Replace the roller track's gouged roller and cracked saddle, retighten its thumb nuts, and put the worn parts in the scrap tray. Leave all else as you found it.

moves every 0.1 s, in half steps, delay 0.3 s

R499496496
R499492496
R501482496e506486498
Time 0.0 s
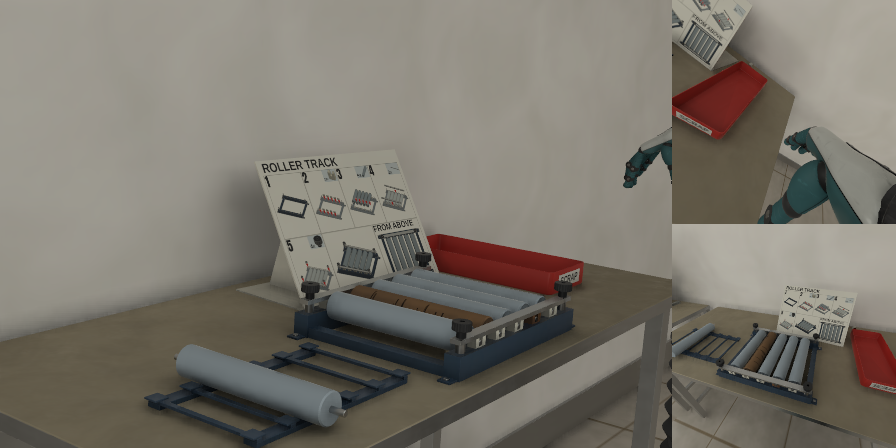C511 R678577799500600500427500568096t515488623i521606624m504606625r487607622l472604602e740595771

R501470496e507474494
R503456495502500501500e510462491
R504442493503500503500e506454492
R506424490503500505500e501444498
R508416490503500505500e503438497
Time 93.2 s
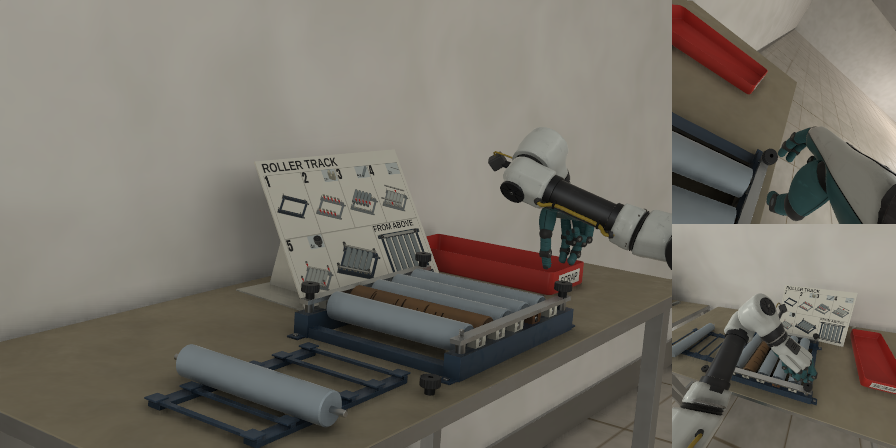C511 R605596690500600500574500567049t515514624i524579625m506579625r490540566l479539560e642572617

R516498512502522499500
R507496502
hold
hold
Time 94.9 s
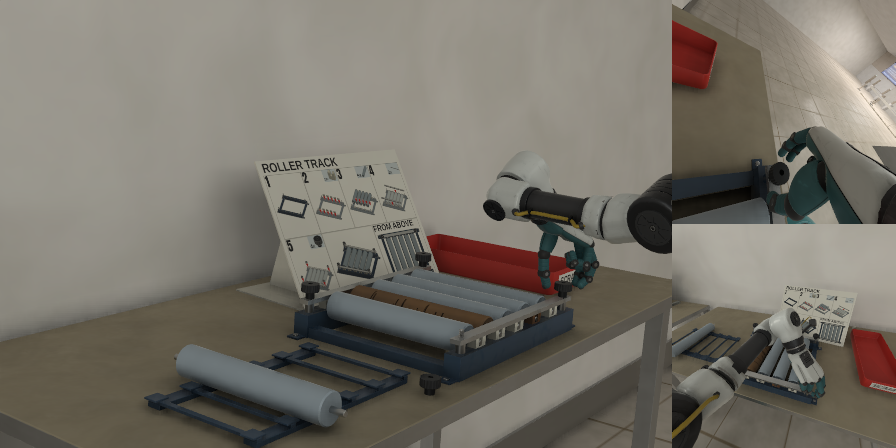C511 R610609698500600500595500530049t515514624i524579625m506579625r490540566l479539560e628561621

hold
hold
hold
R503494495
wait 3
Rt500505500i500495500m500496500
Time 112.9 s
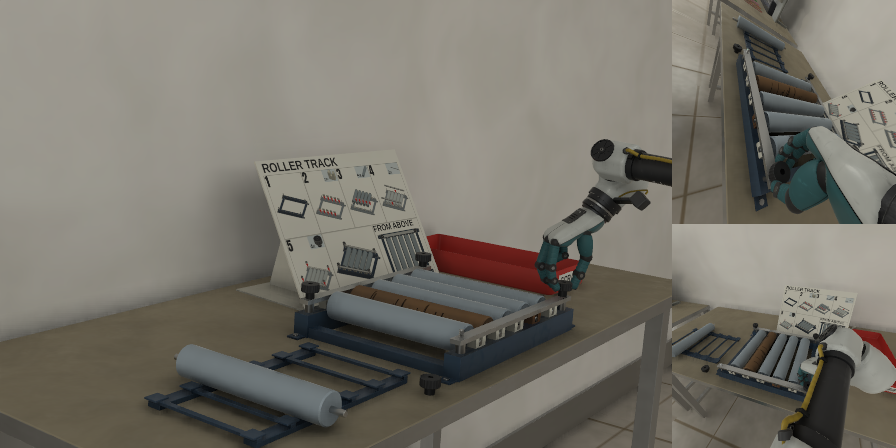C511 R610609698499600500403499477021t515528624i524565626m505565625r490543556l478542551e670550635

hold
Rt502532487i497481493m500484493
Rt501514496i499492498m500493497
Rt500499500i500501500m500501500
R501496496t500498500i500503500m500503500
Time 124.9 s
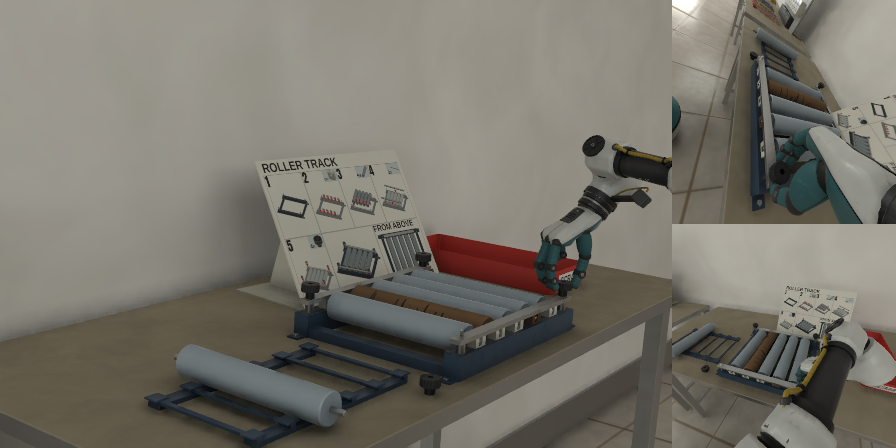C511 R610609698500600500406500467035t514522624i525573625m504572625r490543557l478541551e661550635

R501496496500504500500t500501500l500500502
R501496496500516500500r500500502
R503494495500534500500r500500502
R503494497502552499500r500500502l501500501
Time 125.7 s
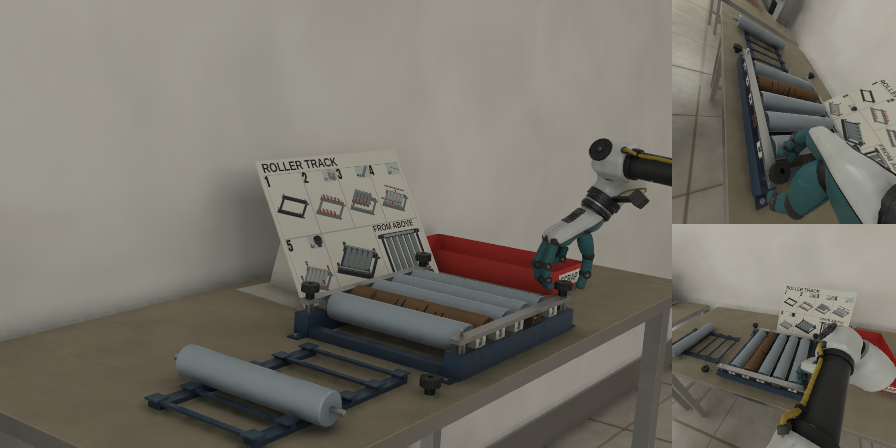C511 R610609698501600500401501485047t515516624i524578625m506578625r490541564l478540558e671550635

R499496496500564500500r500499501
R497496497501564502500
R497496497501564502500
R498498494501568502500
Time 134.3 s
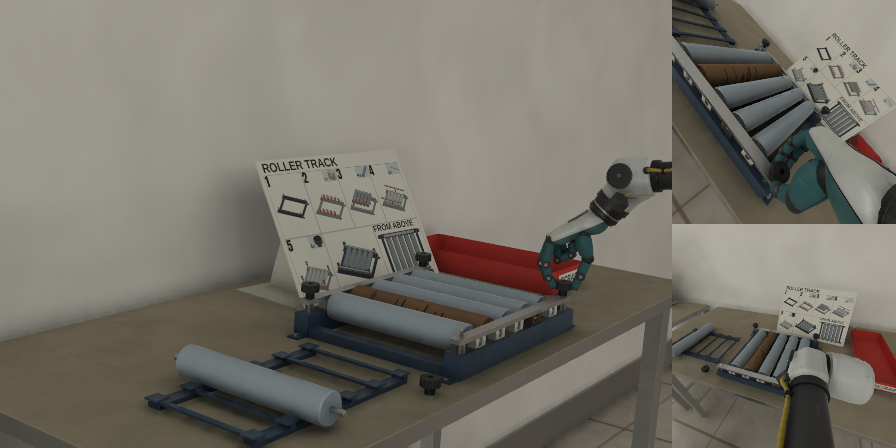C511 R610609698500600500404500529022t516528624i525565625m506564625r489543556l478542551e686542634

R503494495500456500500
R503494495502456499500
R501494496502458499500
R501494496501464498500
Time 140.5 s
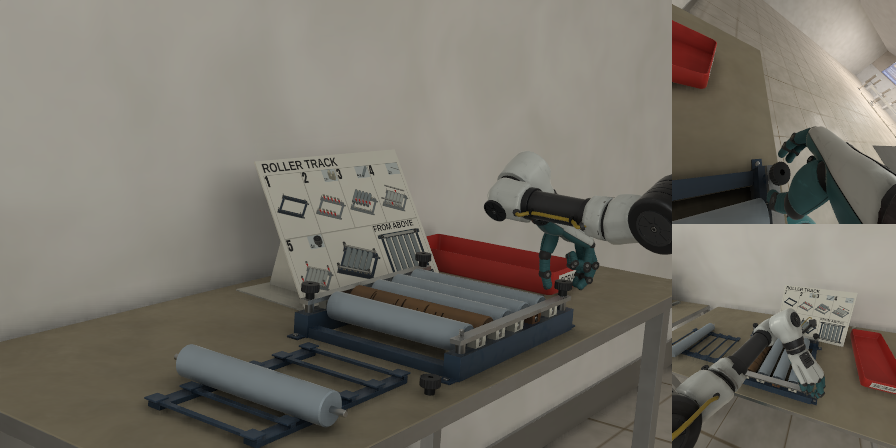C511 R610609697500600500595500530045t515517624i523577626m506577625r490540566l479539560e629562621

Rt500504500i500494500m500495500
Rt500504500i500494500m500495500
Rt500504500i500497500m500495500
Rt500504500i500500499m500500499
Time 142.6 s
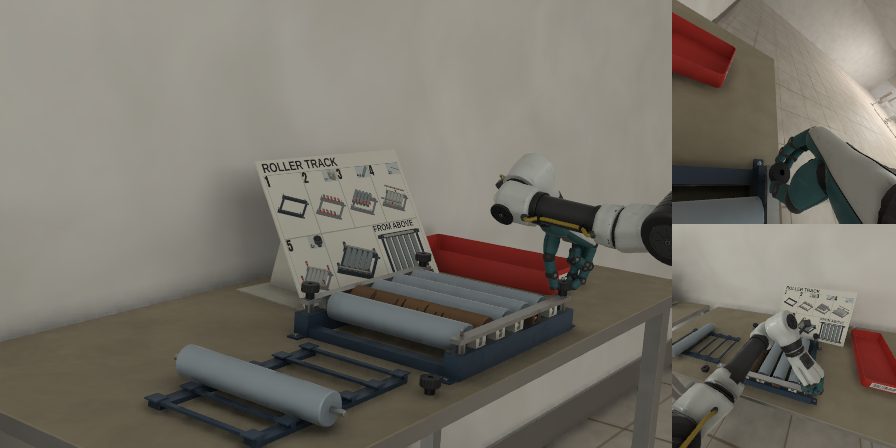C511 R610609697500600500589500546022t516527624i524564626m507564625r490542556l478541552e633566619

R501496498500456500500
R499496496500456500500
R499496496500456500500
R499496496501458502500
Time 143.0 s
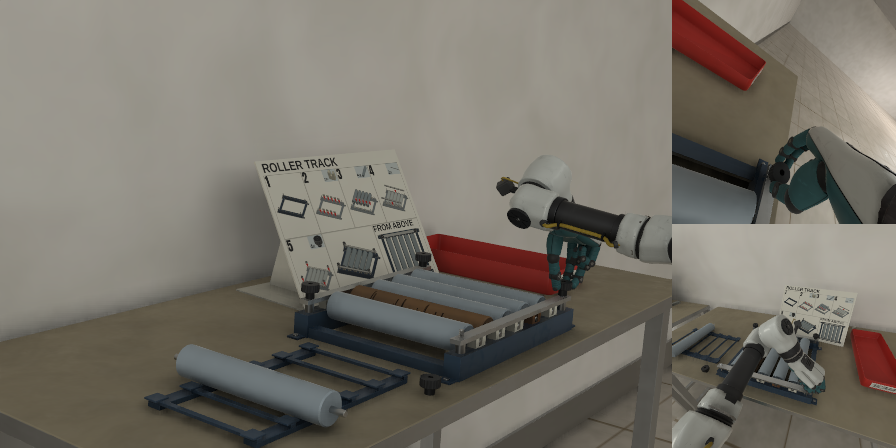C511 R610609697500600500572500570022t516527624i524564626m507564625r490543556l478542551e643571618

R501496496500456500500
R501496496500456500500
R501496498500456500500
R501496496500456500500
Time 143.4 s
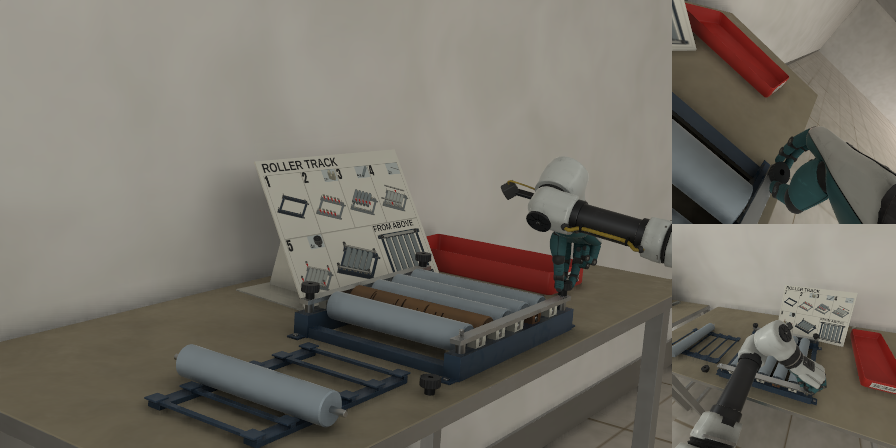C511 R610609697500600500549500587022t516527624i524565626m507564625r490543556l478542551e654573618

R499496496500456500500
R499496498500458500500
R501496498501458502500
R501496496501456502500
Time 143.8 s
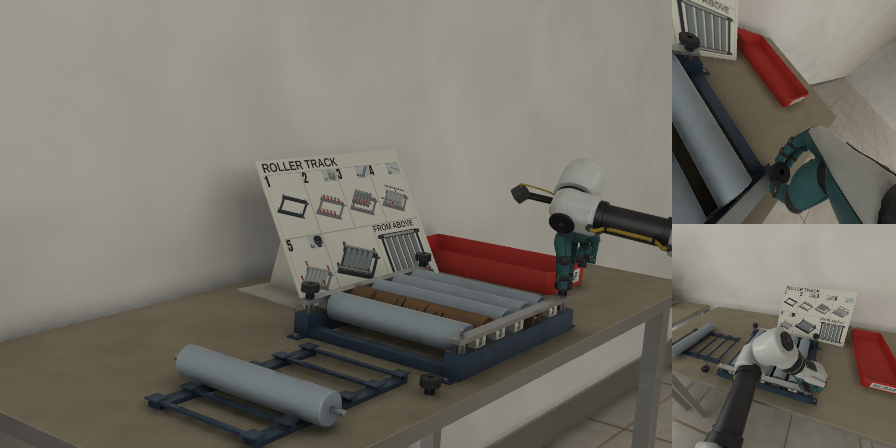C511 R610609697501600500522500598022t516527624i524565626m507565625r490543556l478542551e665572620

R501496496500456500500
R499496496498456501500
R501496496498458501500
R501496496500456500500
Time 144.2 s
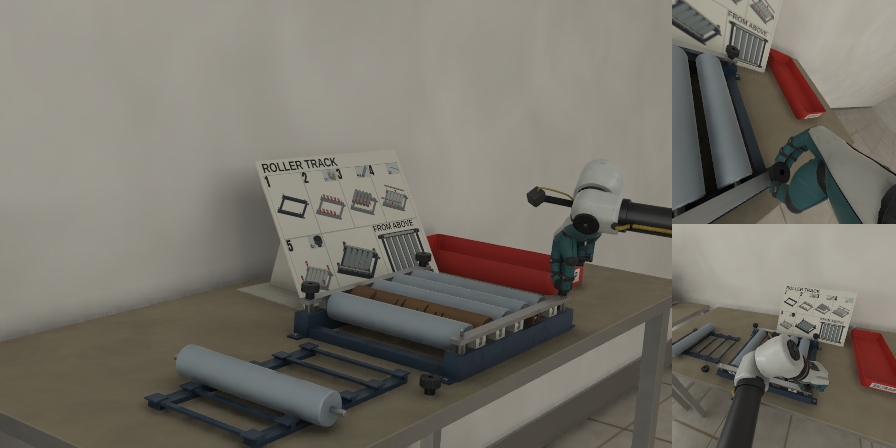C511 R610609697500600500493500600022t516527624i524565626m507565625r490543556l478542551e676566623

R501496496500456500500
R501496496500456500500
R501496496499458502500
R501496496501458502500
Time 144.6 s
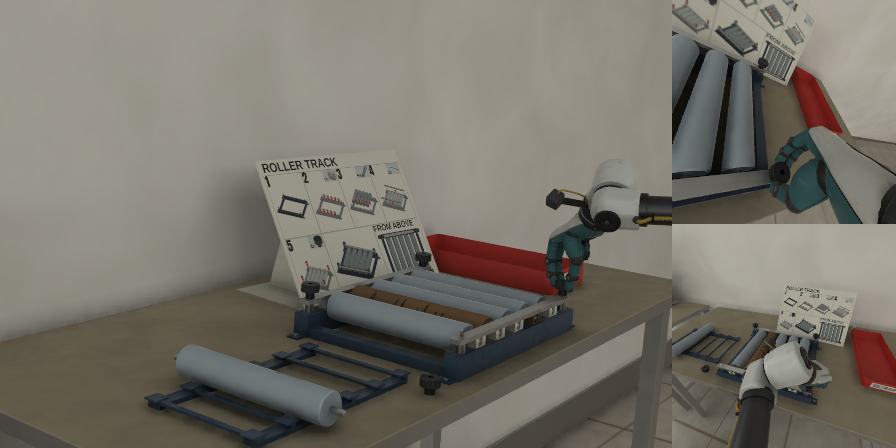C511 R610609697501600500465500594022t516527624i524565626m507565625r490543556l478542551e685558626

R501494498500456500500
R501494498500456500500
R501496498500456500500
R501496496500458500500
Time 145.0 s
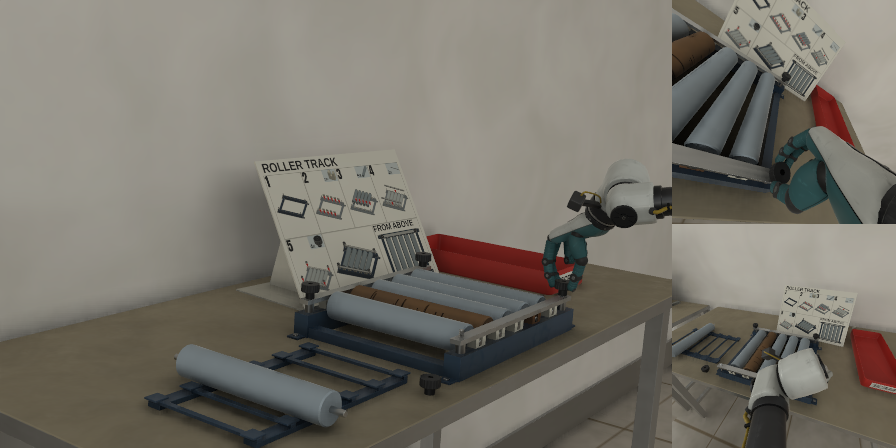C511 R610609697500600500440500580022t515527624i524564626m507565625r490543556l478542551e690548630

R501496496500458500500
R501496498498456501500
R501496498498456501500
R501496498500456500500
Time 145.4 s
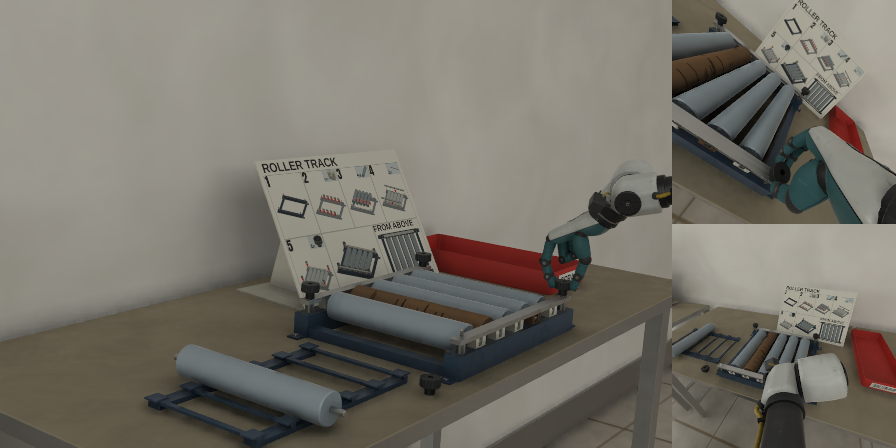C511 R610609697500600501420500560022t515527624i524564626m507565625r490543556l478542551e691541633

R501496498500456500500
R501496498500456500500
R501496498500456500500
R501496498502456499500
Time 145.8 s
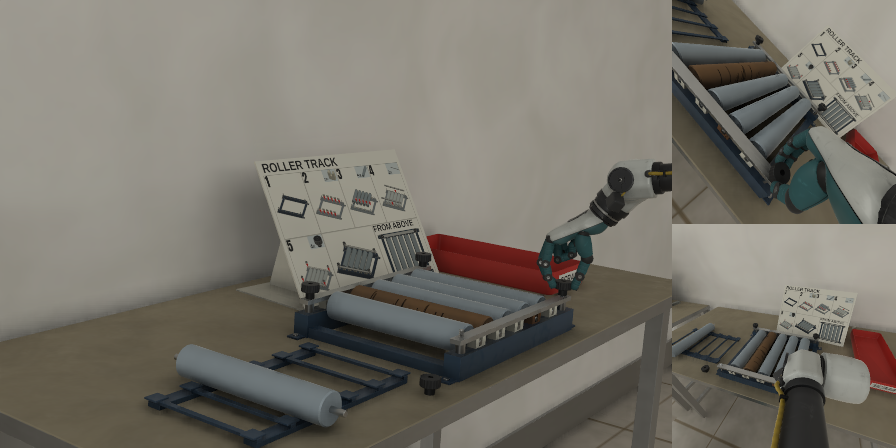C511 R610609697500600500406500534022t515527624i524564626m507565625r490543556l478542551e688541634

R501496498502456499500
R501496498501456498500
R501496498499456498500
R501496498500456500500
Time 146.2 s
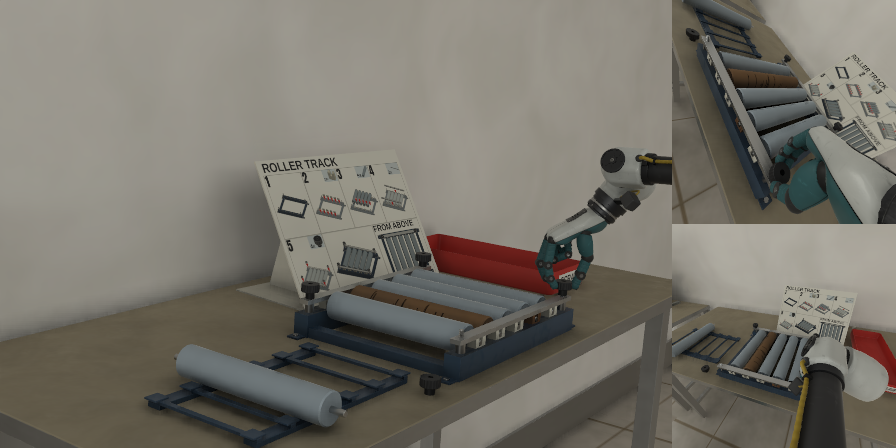C511 R610609697500600500400500506022t516527624i524564626m507565625r490543556l478542551e681546634

R501496496500462500500
R501496496502470499500
R501496496502482499500
hold
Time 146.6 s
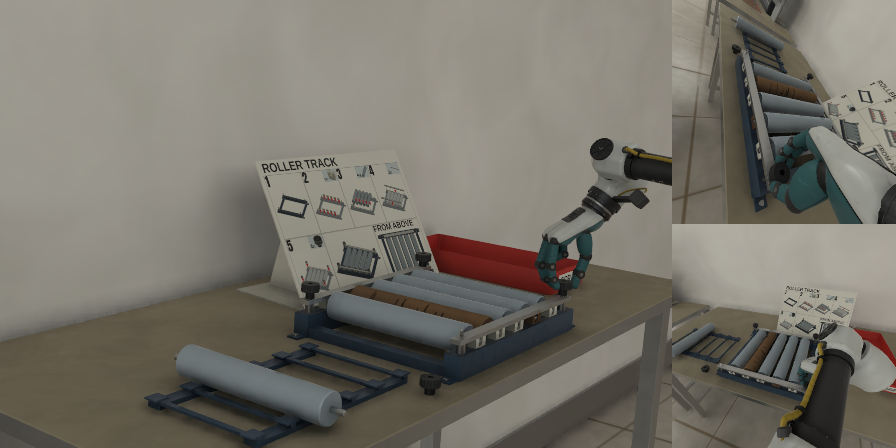C511 R610609697499600500403499478022t516527624i524564626m507565625r490543556l478542551e669550635

hold
R501496496499500498500
hold
hold
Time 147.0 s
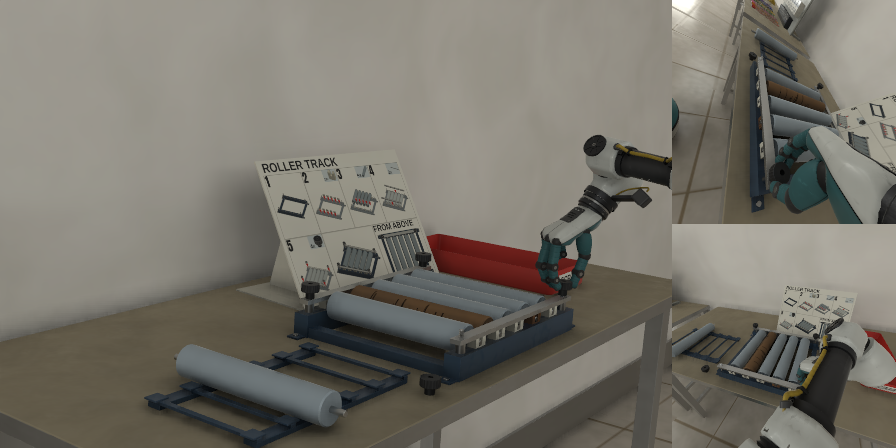C511 R610609697499600500406500467022t516527624i524564625m507565625r490543556l478542551e662550635

hold
Rt502527490i498486495m499487495
Rt500507498i499497499m500497499
Rt500498500i500502500m500501500
Rt500497500i500504500m500504500
Rt500494500i500506500m500506500r500500501l500500501
Rt499488500i499513500m500514500r500500503l500499504
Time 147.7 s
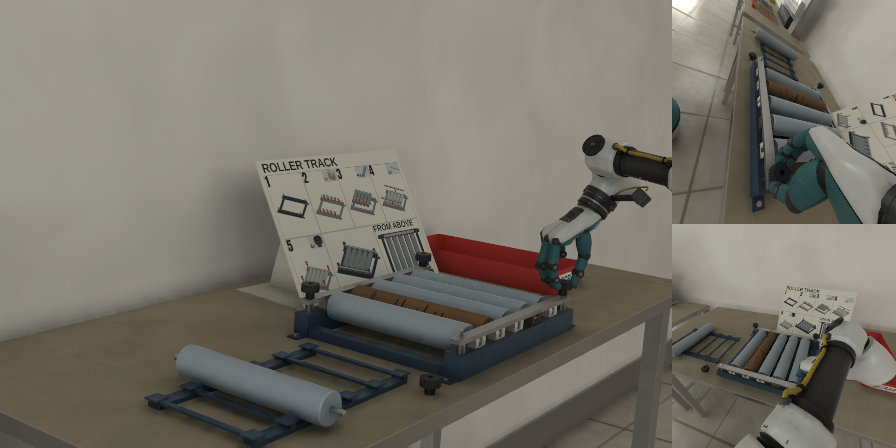C511 R610609697500600500406500467023t516526624i524565626m507565625r490543556l478542551e661550635

Rt499491500i499510500m500510500r500499504l500499503
Rt500496500i500506500r500498507l501498505
Ri500501500m499500500r500499504l500500503
Rt500501500r500501503l500500503
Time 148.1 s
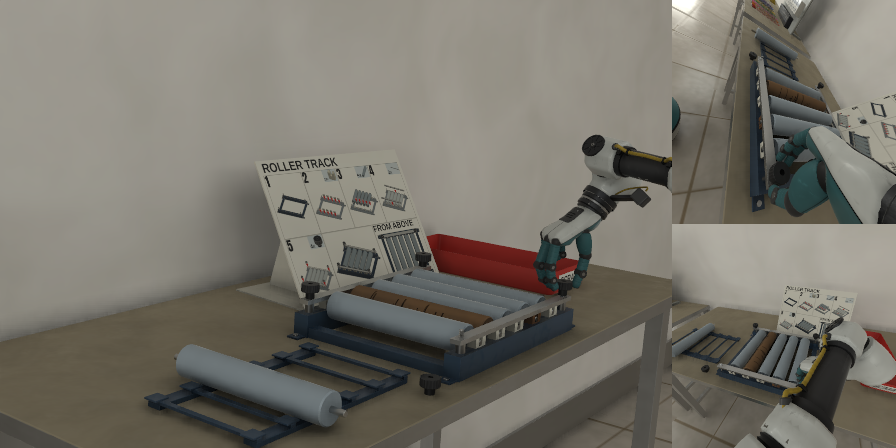C511 R610609698500600500406500467038t516519624i524572626m507573625r490543557l478541552e661550635

R503496495500504500500r500500502l500500502
R503494497500520500500i500499500r500499503l501499503
R503494497502538499500l501499502
R503494497502554499500
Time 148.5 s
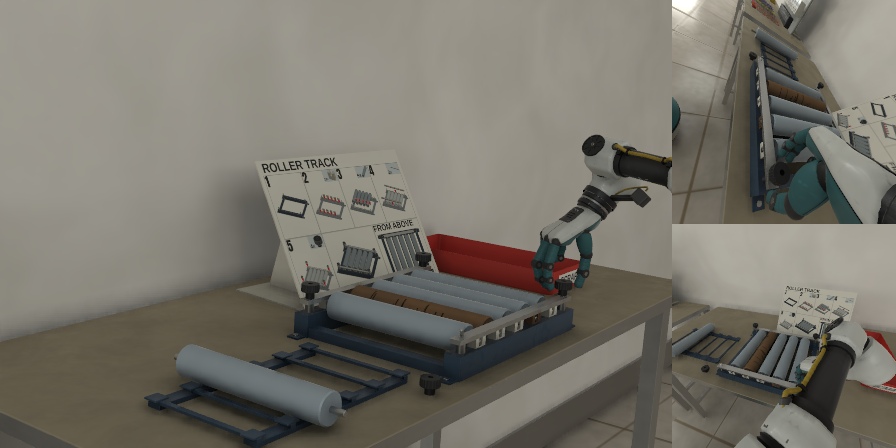C511 R610609697500600500406500467048t515515624i524578626m506578625r490541563l478540557e661550635

R503496495501566502500
R501496496501570502500
R500496494501568502500
R499496496501564502500
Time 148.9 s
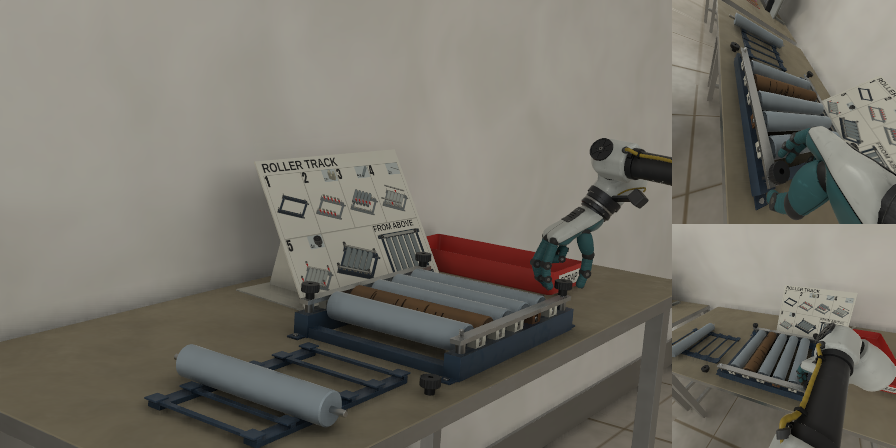C511 R610609698501600500401501487047t515516624i524578626m506578625r490540566l479539559e672549635

R499496496500564500500
R497496497500564500500
R497496495501566502500
R497496497501568502500
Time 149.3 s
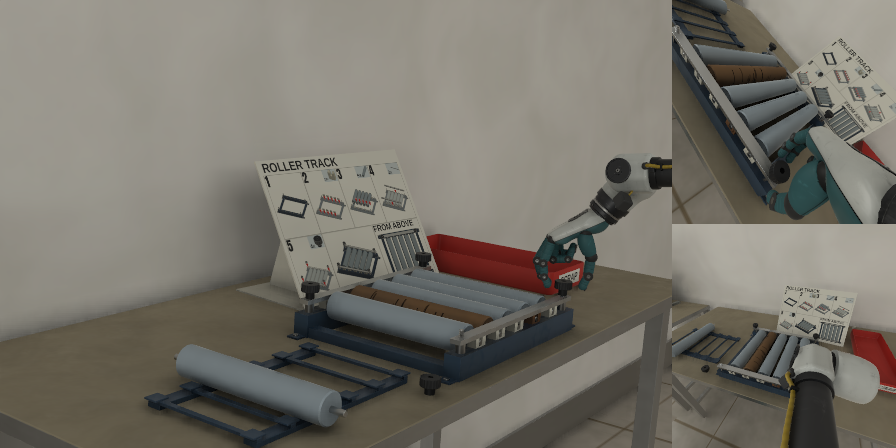C511 R610608698501600500405501531047t515516624i524578626m506578625r490540566l479539559e687542634

R499496496501572502500
R499496498500578500500
R501498498500584500500
R499498498500588500500
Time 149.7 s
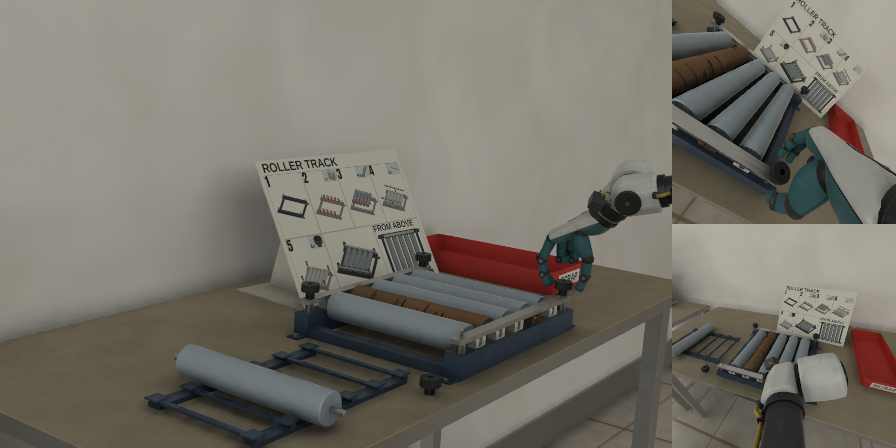C511 R610608697500600500426500567047t515516624i524578626m506578625r490540566l479539559e691542632

R499498498502588499500
R497498497499588498500
R499498496499588498500
R497498497499588498500
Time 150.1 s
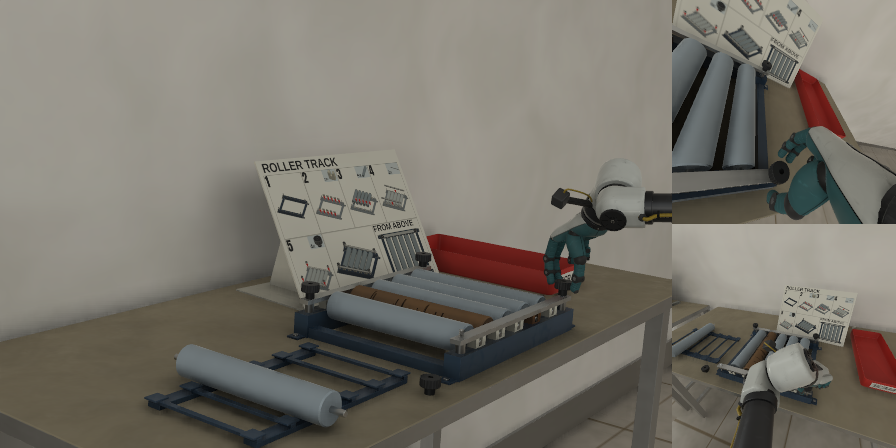C511 R610608697499600500471500596047t515516624i524578626m506578625r490540566l479539559e685558627

R499498498499588498500
R499498496499588498500
R499498496499588498500
R499498496499588498500
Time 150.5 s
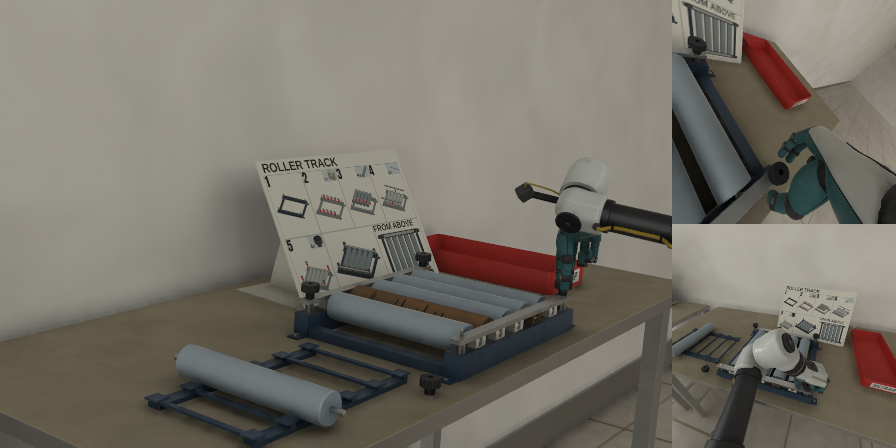C511 R610608698499600500528500596047t515516624i524578626m506578625r490540566l479539559e665571620

R499496496498586499500
R501496496498572499500
R501496496500556500500
R501496496500532500500
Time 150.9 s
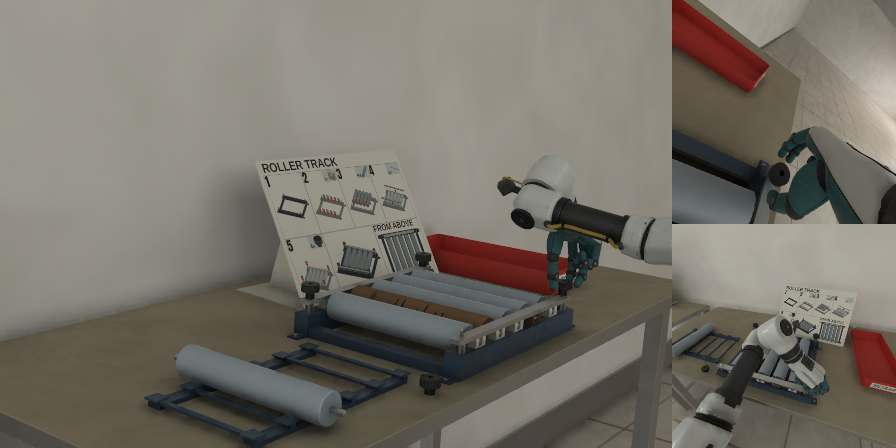C511 R610608698500600501576500565047t515516624i524578626m506578625r490540566l479539559e643571618

R501496496500514500500
hold
hold
hold
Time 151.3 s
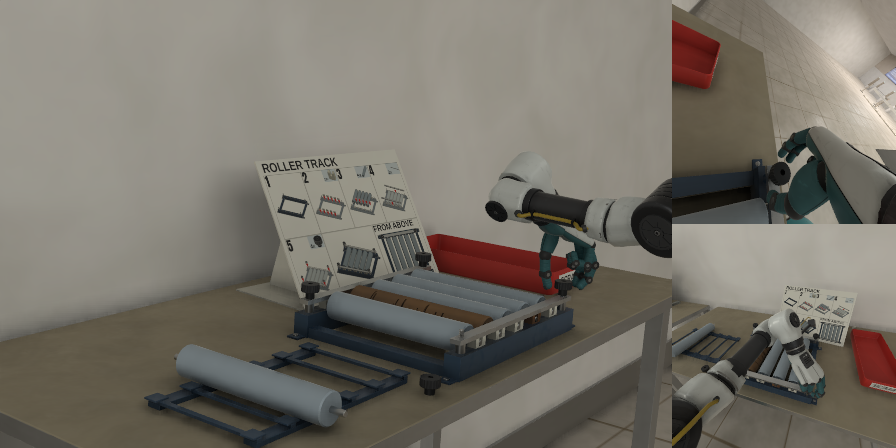C511 R610609697500600500595500531047t515516624i524578626m506578625r490540566l479539559e629562620

Rt500505500i500494500m500495500
hold
Ri500494500m500495500
Rt500504500i500494500m500495500
Ri500494500m500495500
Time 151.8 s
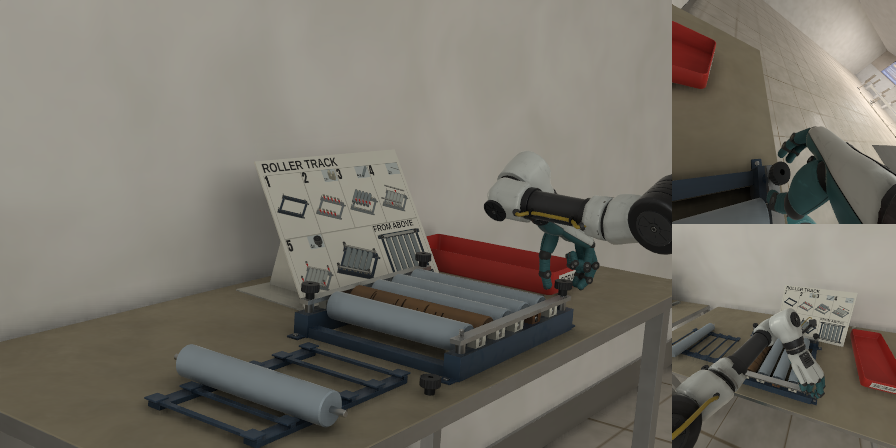C511 R610609697500600500596500530045t515516624i524576626m506577625r490540566l479539559e629562621

Rt500504500i500494500m500495500
Rt500504500i500498500m500495500
Rt500504500m500495500
Rt500504500m500497500
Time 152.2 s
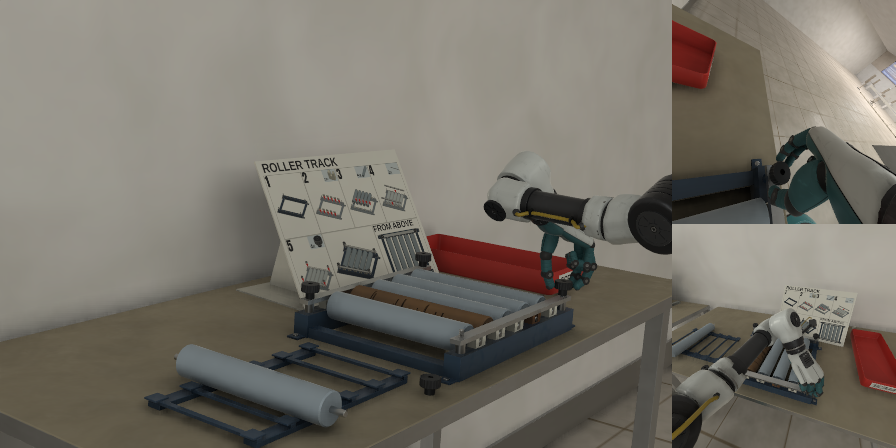C511 R610609697500600500595500530032t515522624i524568626m506570625r490540566l479539559e629562621

Rt500506499i499494499m500497499
Rt502521494i498486496m500489495r500500498l500500498
Rt504535485i497479492m499482491r500500497
Rt504539482i497477491m499480490l501500497
Rt504539482i497477491m500480490r500500497
Rm500480491r500500497l501501498
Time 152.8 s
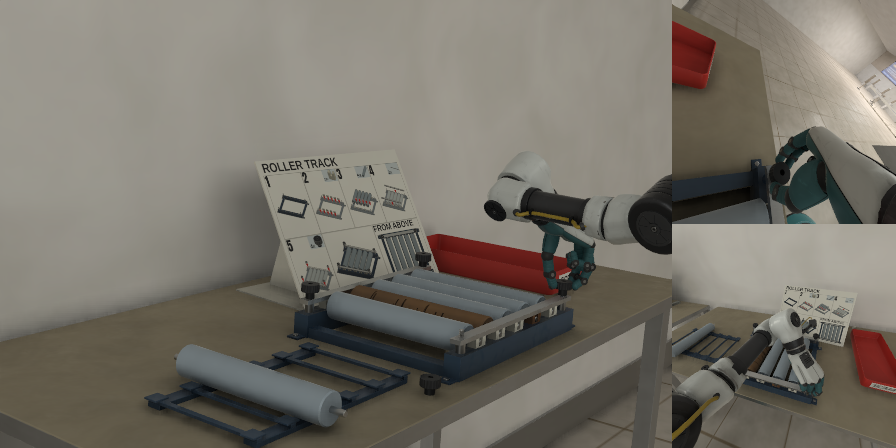C511 R610609697500600500595500530023t515526624i524565626m506565625r490540565l479539558e629562621

Rl500500498
R501494498t505538482r500500497l500500498
hold
R503494495500492500500t506538482r500501497l500501498
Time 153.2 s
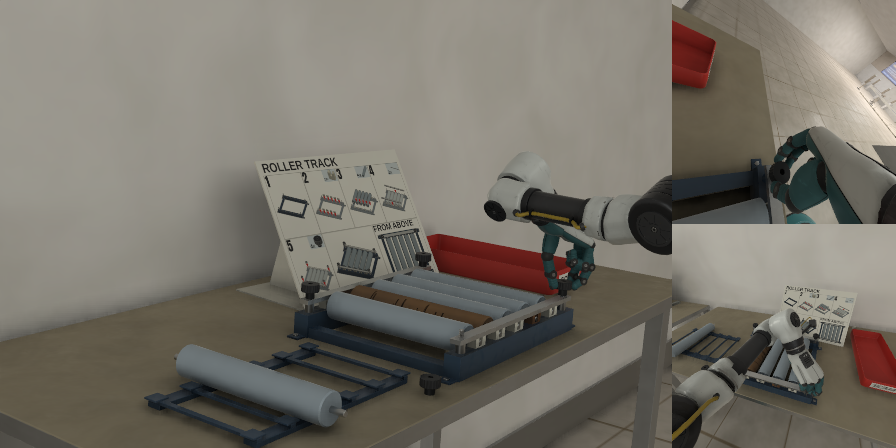C511 R610609697500600500595500530021t515528624i526564625m505565625r490540561l479540556e629562620

R503494495500484500500
R503494497500472500500
R503494497500464500500i494477491r499501498l500501498
R503494497500458500500
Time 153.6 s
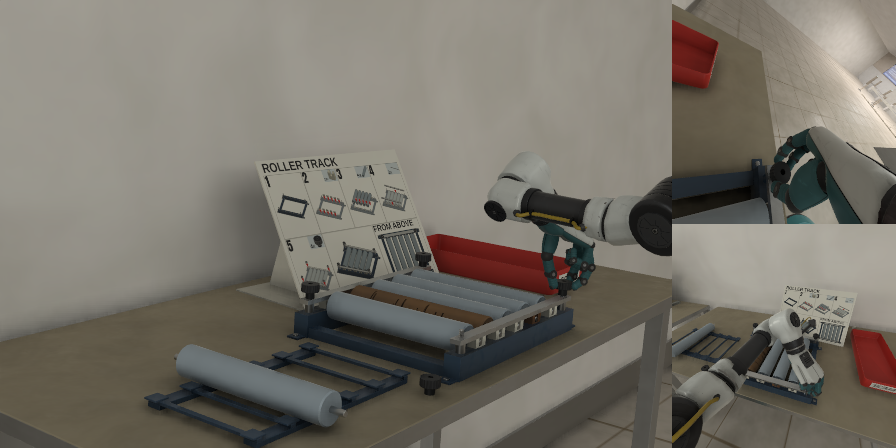C511 R610609697500600500595500533021t515528624i526564625m504564625r490541558l479540553e629562620

R501494498500456500500
R501494498500456500500r500502499
R501494498501456502500
R501494498502456501500
